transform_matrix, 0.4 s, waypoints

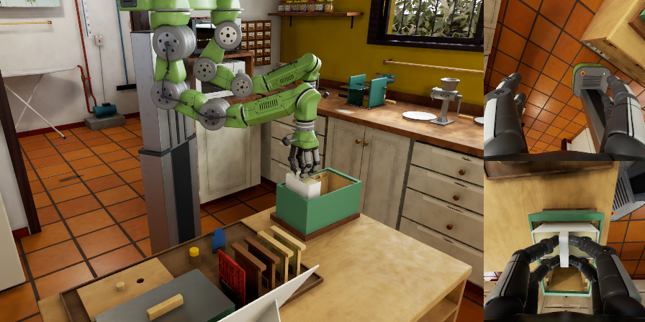R 509 -121 214, 3 -3 -100, -85 53 -4, 7, tips 18 -12 146, 18 12 145, -18 12 145, -18 -12 146. L 395 355 255, 0 0 -100, 0 -100 0, 126, tips 18 74 147, 18 -74 147, -18 -74 147, -18 74 147. Base. Camera 787 -1255 725, -38 85 -38, 92 40 -1
right matrix: -0.527 -0.849 0.032 0.509 -0.850 0.526 -0.030 -0.121 0.009 -0.043 -0.999 0.214; gripper: 0.007; thumb: 0.018 -0.012 0.146; index: 0.018 0.012 0.145; middle: -0.018 0.012 0.145; ring: -0.018 -0.012 0.146
left matrix: 1.000 -0.001 -0.002 0.395 -0.001 -1.000 0.000 0.355 -0.002 0.000 -1.000 0.255; gripper: 0.126; thumb: 0.018 0.074 0.147; index: 0.018 -0.074 0.147; middle: -0.018 -0.074 0.147; ring: -0.018 0.074 0.147
base: 0.000 0.000 0.000

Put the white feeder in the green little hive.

right matrix: -0.527 -0.849 0.033 0.509 -0.850 0.527 -0.030 -0.121 0.008 -0.044 -0.999 0.204; gripper: 0.000; thumb: 0.018 0.012 0.132; index: 0.018 -0.020 0.127; middle: -0.018 -0.019 0.128; ring: -0.018 0.022 0.125
left matrix: 1.000 -0.001 0.000 0.395 -0.001 -1.000 0.000 0.354 0.000 0.000 -1.000 0.256
